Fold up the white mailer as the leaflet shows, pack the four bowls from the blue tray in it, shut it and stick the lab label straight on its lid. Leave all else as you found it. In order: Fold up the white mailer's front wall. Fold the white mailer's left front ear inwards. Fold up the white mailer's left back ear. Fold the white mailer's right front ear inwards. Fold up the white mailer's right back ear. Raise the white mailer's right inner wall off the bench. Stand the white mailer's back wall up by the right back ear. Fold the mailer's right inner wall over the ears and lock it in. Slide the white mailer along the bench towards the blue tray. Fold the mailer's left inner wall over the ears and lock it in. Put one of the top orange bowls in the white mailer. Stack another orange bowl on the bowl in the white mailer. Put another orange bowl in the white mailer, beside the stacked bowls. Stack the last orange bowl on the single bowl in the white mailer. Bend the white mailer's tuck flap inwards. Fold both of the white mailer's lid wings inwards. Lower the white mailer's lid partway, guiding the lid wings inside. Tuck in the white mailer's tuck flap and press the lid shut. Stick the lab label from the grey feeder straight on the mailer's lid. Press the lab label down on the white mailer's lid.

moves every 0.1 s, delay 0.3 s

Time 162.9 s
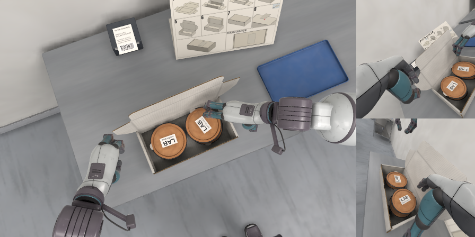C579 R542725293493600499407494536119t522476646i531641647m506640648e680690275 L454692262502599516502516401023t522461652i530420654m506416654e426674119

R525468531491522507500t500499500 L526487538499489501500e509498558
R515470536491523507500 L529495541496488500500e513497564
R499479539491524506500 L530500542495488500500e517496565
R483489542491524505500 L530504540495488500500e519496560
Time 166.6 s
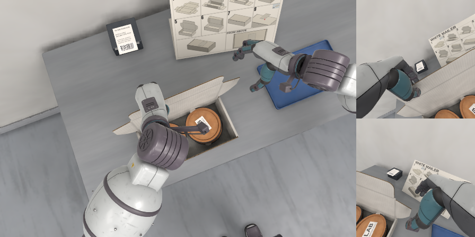C579 R550703328469594486460500592088t522506653i529615655m506615654e684682275 L479692299496599510540511409011t521457654i530425655m506425654e437677173

Rt500508500i500489500m500489500 Lt500498500i500506500m500505500
Rt500508500i500489500m500489500 Lt500497499i500503499m500501500
Rt500508500i500489500m500494500 Lt501487495i499508496m501503498
Rt500502500i500495500m500495500 Lt502477491i499513494m501505496
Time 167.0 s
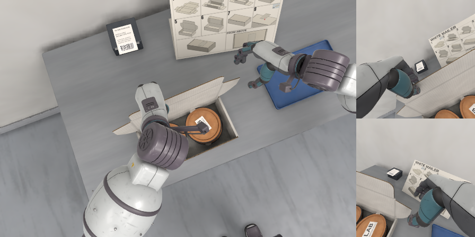C579 R550704328469594486460500592059t522520653i530600655m506598654e684682275 L479692299496599510540511409000t522452654i530432656m505431655e437677173

Rt500502500i500495500m500496500 Lt503472489i499517493m501508496
Rm500499500
Rt500508499i500493499m500498500 L500498499
R501498499t500502500i500499500 L501497499i499518492
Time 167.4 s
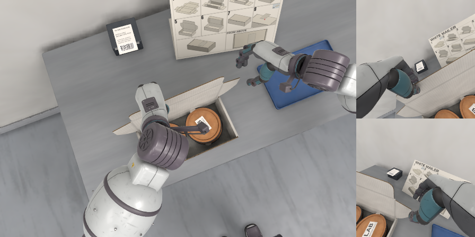C579 R550704328469594486460500592042t522527653i530589655m506589654e684682275 L479692299496599509540510409000t521450653i530433655m506432654e437677173

Ri500501500 L502497499t503475489
R501498499
L501497499
hold
